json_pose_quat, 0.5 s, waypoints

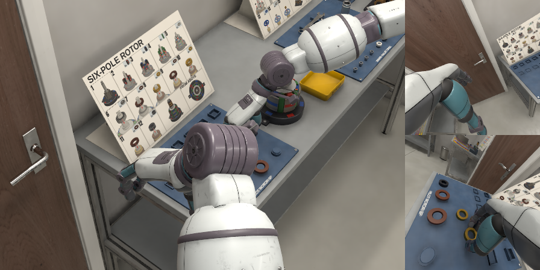R 713 -212 21, 0 0 -100, 55 84 0, 34, tips 21 29 153, 34 84 155, 9 84 155. L 586 357 437, 0 0 -100, -100 0 0, 119, tips 21 14 152, 30 -130 154, 6 -130 154. Camera 219 851 1242, 36 -60 -72, -86 -51 0
{"right": {"position": [0.713, -0.212, 0.021], "rotation": [0.002, -0.285, -0.959, 0.001], "gripper": 0.034, "thumb": [0.021, 0.029, 0.153], "index": [0.034, 0.084, 0.155], "middle": [0.009, 0.084, 0.155]}, "left": {"position": [0.586, 0.357, 0.437], "rotation": [0.000, 0.707, -0.707, 0.000], "gripper": 0.119, "thumb": [0.021, 0.014, 0.152], "index": [0.030, -0.130, 0.154], "middle": [0.006, -0.130, 0.154]}}

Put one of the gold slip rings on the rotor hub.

{"right": {"position": [0.714, -0.219, 0.120], "gripper": 0.019, "thumb": [0.022, 0.040, 0.151], "index": [0.034, 0.078, 0.154], "middle": [0.008, 0.079, 0.153]}}
